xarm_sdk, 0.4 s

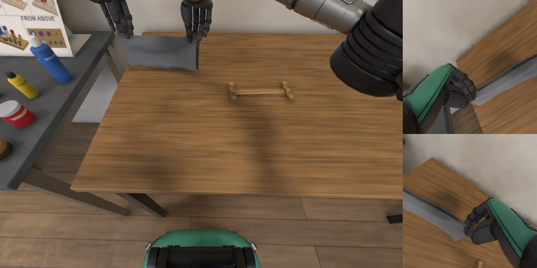R 701 33 143, 2 8 -100, 99 -10 1, 0, tips 16 40 123, 20 55 125, 4 54 125, -13 50 122, -28 52 109. L 722 230 146, 0 -8 -100, -100 10 -1, 0, tips 16 -41 123, 22 -55 125, 4 -56 125, -12 -50 122, -28 -52 110. Base. Head 0 43. Camera 180 0 390, 55 0 -83, 0 -100 0
right.set_servo_cartesian([701.4, 32.7, 143.0, 179.4, -4.4, 84.1])
right.set_gripper_position(2)
right.move_thumb(15.5, 39.5, 122.7)
right.move_index(20.5, 55.1, 124.7)
right.move_middle(4.0, 54.4, 124.5)
right.move_ring(-12.5, 50.2, 121.9)
right.move_little(-27.8, 52.2, 109.4)
left.set_servo_cartesian([721.8, 230.0, 146.3, -179.7, -4.5, -95.7])
left.set_gripper_position(0)
left.move_thumb(16.4, -40.8, 123.4)
left.move_index(22.1, -55.2, 125.3)
left.move_middle(4.2, -55.9, 125.0)
left.move_ring(-12.4, -50.5, 121.8)
left.move_little(-27.9, -51.9, 109.6)
base.move(0.0, 0.0, 0.0)
head.move(-0.1, 42.9)

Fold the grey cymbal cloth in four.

right.set_servo_cartesian([649.7, 32.1, 150.8, 182.4, -4.1, 84.3])
right.set_gripper_position(0)
right.move_thumb(17.7, 56.0, 115.9)
right.move_index(20.1, 45.5, 120.8)
right.move_middle(4.3, 49.6, 122.4)
right.move_ring(-12.5, 50.1, 121.9)
right.move_little(-27.8, 52.1, 109.4)
left.set_servo_cartesian([669.9, 229.3, 155.5, -181.9, -4.7, -96.0])
left.move_thumb(17.8, -57.9, 116.2)
left.move_index(20.6, -43.3, 120.3)
left.move_middle(4.8, -51.2, 123.3)
left.move_ring(-12.2, -50.5, 122.0)
left.move_little(-27.9, -52.7, 109.6)
base.move(-0.1, 0.0, 0.0)
